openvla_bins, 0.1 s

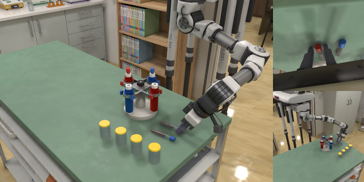R 167 139 944, -42 59 69, -58 40 -71, 28. Base. Camera 608, 0 -87 -50

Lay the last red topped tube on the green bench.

129 119 123 127 129 127 65 128 128 128
